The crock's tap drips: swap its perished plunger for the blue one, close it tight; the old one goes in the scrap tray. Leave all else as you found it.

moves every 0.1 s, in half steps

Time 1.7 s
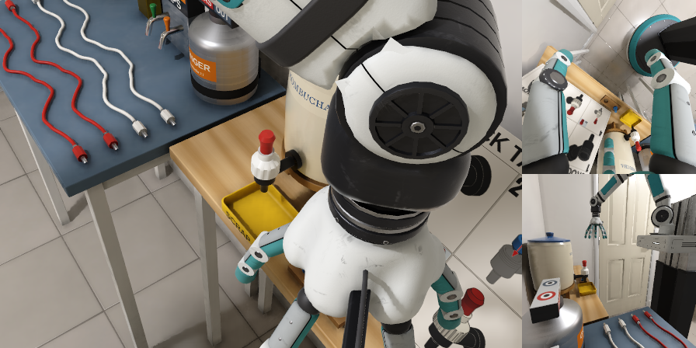C548 R519601302500600500461500592158t500410647i585472647m553573647r447573647l415472647e433486319

R498498499
R496500507501508498500t500504500i496501500m498497500r502497500l504501500
R493502518501520498500t500507500i493502500m496494500r504494500l507502500
R491506532501536496500t500510500i491503500m494492500r506492500l509503500
R491510547502552494500t500510500i490503500m494492500r506492500l510503500
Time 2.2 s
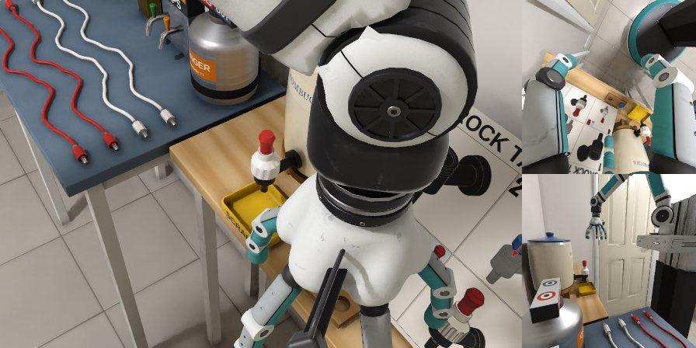C548 R518602308502600501481500598146t500419647i577475647m548565647r452565647l423475647e432486320

R489514559505566494500t500509500i490504500m494492500r506492500l510503500
R489518567507576492500t500506500i490504500m494491500r506491500l510504500
R488518572509582492500t500505500i490504500m494491500r506491500l510504500
R485518572511584494500t500505500i490503500m494491500r506491500l510504500
R484518571512582495500t500507500i489503500m493491500r507491500l510503500
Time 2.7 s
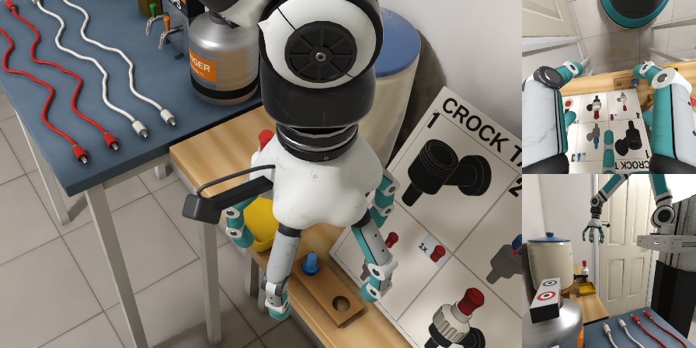C548 R515608327510599503553492584118t500429647i562480647m539553647r461553647l438480647e428484325

R485518569514580493500t500507500i489503500m493491500r507491500l511503500
R485518569515580495500t500508500i489503500m493491500r507491500l511503500
R486518568515578495500t500508500i489504500m493491500r507491500l511503500
R488520566517574496500t500509500i489504500m493491500r507491500l511504500
R488520563517570496500t500509500i489504500m493491500r507491500l511504500
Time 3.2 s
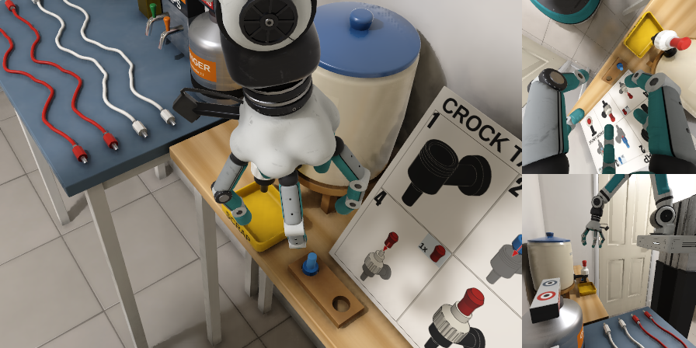C548 R512613347519598506595481525088t500442647i546485647m529540647r471540647l453485647e426484329

R489518562517568496500t500509500i489504500m493490500r507490500l511504500
R489516562518568497500t500510500i494502500m497495500r503495500l506502500
R489514559518566497500t500510500i494502500m497495500r503495500l506502500
R488512556518564497500t500511500
R488510553520562499500t500502499i497501499m498497499r502497499l503501499
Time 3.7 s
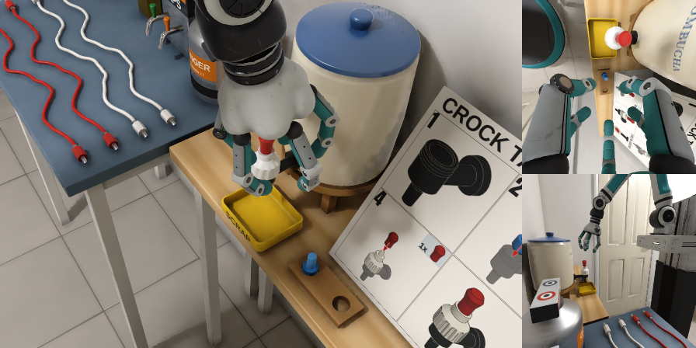C548 R510618364525596507589479460065t500457647i537488647m523532647r477532647l463488647e427484333

R488512553520560499500t500508498i488504496m492489496r508489496l512504496
R488512550518556497500t500503500i500500499m499499500r501500500l501500500
R489510549518554497500t500504501i502499501l498499501
R489510546520554499500t500502500i500499500m500501500r500501500l499500500
R490510545520552499500t500501500i503499501m502503500r498502500l497499500
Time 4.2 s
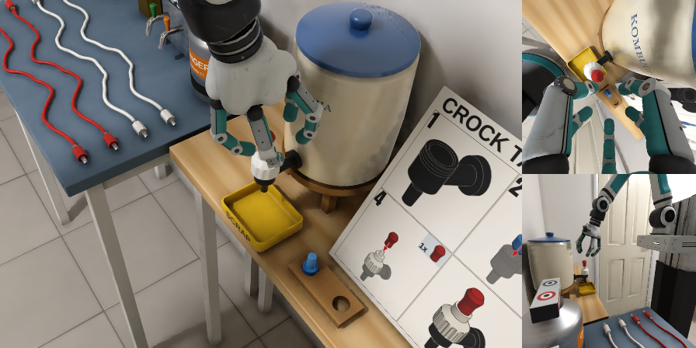C548 R507621377531595508560487421058t500461647i534489646m521529646r479530646l466489646e428486338

R489510543520550499500m501502500r499501500
R490510536517542499500
R492508528513532500500
R495504515508518499500
hold
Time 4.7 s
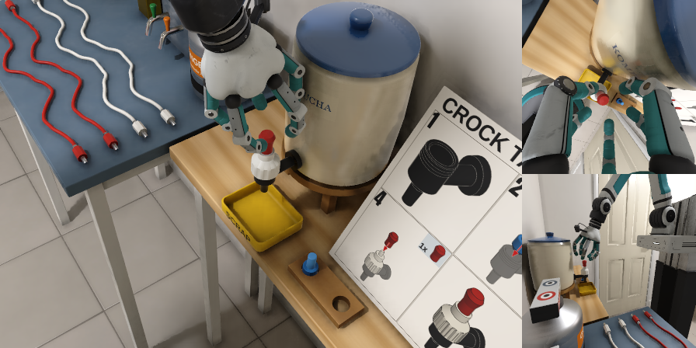C548 R505624387535593509529499404059t500462647i536488646m522530646r478530646l464488646e430487343

hold
hold
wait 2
R498496496500502500500
hold
R498498496500500500500
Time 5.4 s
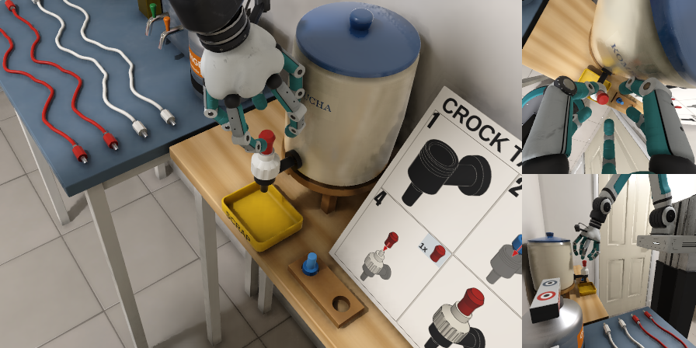C548 R505623386535593509528499404059t500462647i536488646m522530646r478530646l464488646e430487343

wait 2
R500500497
R500510497e500512500
R500524497e498528499
R498538496e500540500
R498548496e505544504
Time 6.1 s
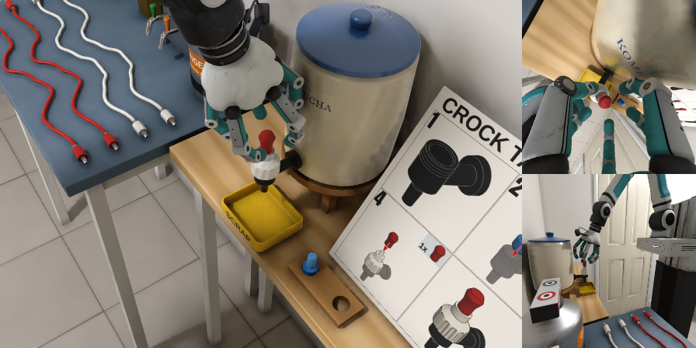C548 R505628386535593509529499404059t500462647i536488646m522530646r478530646l464488646e430492343

R500550497e506544505
R498542499e502542501
R498538499e498540499
R498538496e500540500
R498534496e497538497
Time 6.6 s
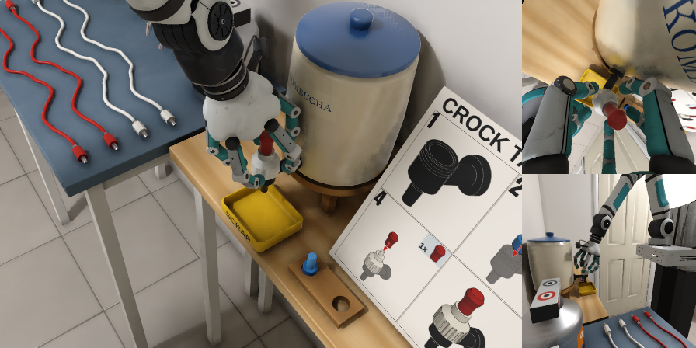C548 R505641386535593509528499404059t500462647i536488646m522530646r478530646l464488646e431504343

R500520497e490532494
hold
hold
hold
hold
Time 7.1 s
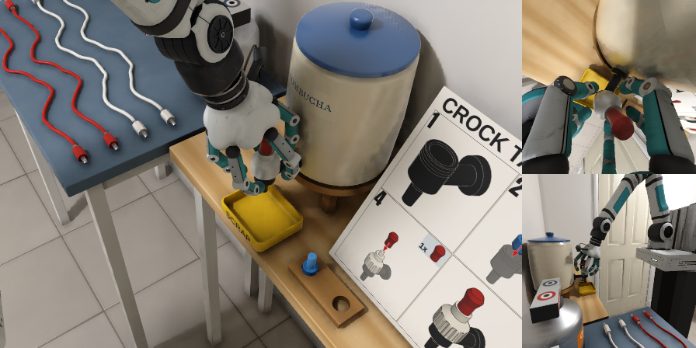C548 R505644386535593509528499404059t500462647i536488646m522530646r478530646l464488646e430508343

hold
R498498499500498503500t500503500i497501500m499498500r501498500l502501500
R499498502499498504500t500507500i494502500m497495500r503495500l505502500
R499498502499498504500t500510500i491503500m495492500r505492500l508503500
R497498500499498504500t500511500i489503500m493491500r507491500l510503500
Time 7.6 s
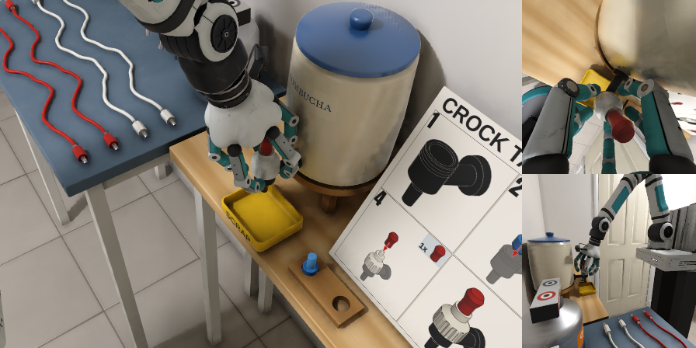C548 R505644387533594509529499404053t500466647i533490647m520528646r480528646l467489646e430508343

R497498497499498504500t500502499i497501499m498498499r502498499l502500499
R496498499499498504500t500509497i488504495m493490495r508490495l512503496
Rt500515492i478507488m487482488r513482488l521507489
R497498497497494500500t500521490i471509483m483476484r517477484l527509485
R497498497490468496500m483477484l524508486
